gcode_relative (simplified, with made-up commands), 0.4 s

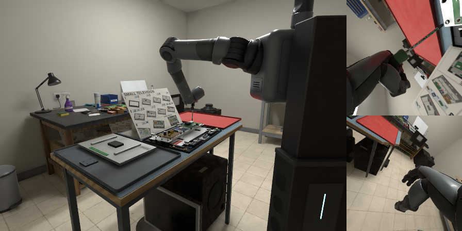R 469 -516 184, 0 0 -100, 84 55 0, 63, tips 16 7 123, 27 86 125, 6 86 125, -16 86 121. L 651 380 188, 71 68 -15, -66 73 20, 0, tips 23 -35 95, 24 -40 68, 6 -39 65, -13 -37 59. Base. Camera -683 453 370, 98 1 -22, 1 -100 -1

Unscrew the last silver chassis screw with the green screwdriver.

T1 G91 G1 X0.0 Y0.0 Z0.0 A0.0 B0.0 C0.0 S62.0
T2 G91 G1 X10.6 Y-17.5 Z0.5 A0.2 B-0.1 C-16.9 S0.0
